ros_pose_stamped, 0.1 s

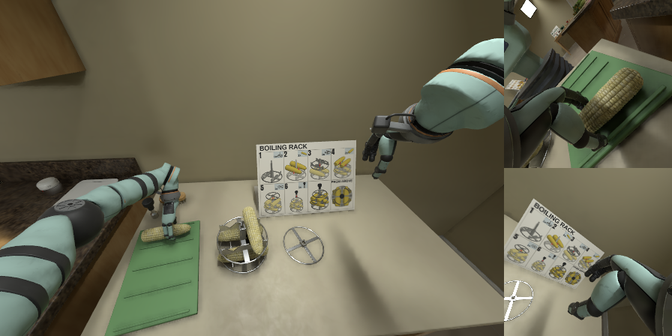R 398 -300 1232, 0 0 -100, 94 -34 0, 52, tips 13 7 104, 18 72 105, 3 71 105. L 503 246 895, 0 0 -100, 99 13 0, 53, tips 13 -7 104, 20 -72 105, 6 -72 105. Base. Camera 118 -8 1447, 80 -7 -60, -8 -100 1
right_pose: {position: {x: 0.3979, y: -0.2999, z: 1.2322}, orientation: {x: 0.820, y: 0.573, z: 0.001, w: 0.002}}
right_gripper: {position: 0.0521}
right_thumb: {thumb_x: 0.0132, thumb_y: 0.0066, thumb_z: 0.1041}
right_index: {index_x: 0.0178, index_y: 0.0715, index_z: 0.1051}
right_middle: {middle_x: 0.0034, middle_y: 0.0712, middle_z: 0.1050}
left_pose: {position: {x: 0.5031, y: 0.2464, z: 0.8955}, orientation: {x: -0.659, y: -0.752, z: -0.001, w: 0.000}}
left_gripper: {position: 0.0525}
left_thumb: {thumb_x: 0.0128, thumb_y: -0.0066, thumb_z: 0.1044}
left_index: {index_x: 0.0198, index_y: -0.0718, index_z: 0.1053}
left_middle: {middle_x: 0.0056, middle_y: -0.0717, middle_z: 0.1052}
base: {forward: 0.0000, left: 0.0000, turn_left: 0.000}

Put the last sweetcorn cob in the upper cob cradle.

right_pose: {position: {x: 0.3979, y: -0.3000, z: 1.2321}, orientation: {x: 0.820, y: 0.573, z: 0.001, w: 0.002}}
right_gripper: {position: 0.0524}
right_thumb: {thumb_x: 0.0132, thumb_y: 0.0063, thumb_z: 0.1048}
right_index: {index_x: 0.0176, index_y: 0.0713, index_z: 0.1051}
right_middle: {middle_x: 0.0030, middle_y: 0.0718, middle_z: 0.1052}
left_pose: {position: {x: 0.5034, y: 0.2463, z: 0.8956}, orientation: {x: -0.659, y: -0.752, z: -0.001, w: 0.000}}
left_gripper: {position: 0.0430}
left_thumb: {thumb_x: 0.0127, thumb_y: -0.0112, thumb_z: 0.1044}
left_index: {index_x: 0.0199, index_y: -0.0674, index_z: 0.1053}
left_middle: {middle_x: 0.0056, middle_y: -0.0672, middle_z: 0.1051}
